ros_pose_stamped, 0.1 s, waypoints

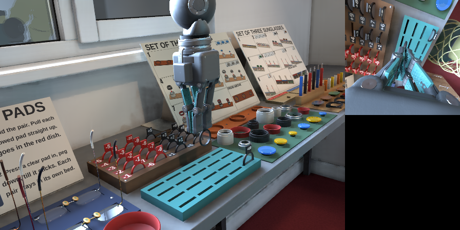R 550 -25 88, -1 0 -100, -99 10 1, 3. Camera 198 463 294, 63 -72 -30, -77 -64 -8
pose: {position: {x: 0.5497, y: -0.0252, z: 0.0877}, orientation: {x: 0.670, y: -0.742, z: -0.003, w: 0.001}}
gripper: {position: 0.0027}

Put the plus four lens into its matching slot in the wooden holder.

pose: {position: {x: 0.5991, y: -0.0286, z: 0.0995}, orientation: {x: 0.669, y: -0.743, z: 0.002, w: -0.004}}
gripper: {position: 0.0000}
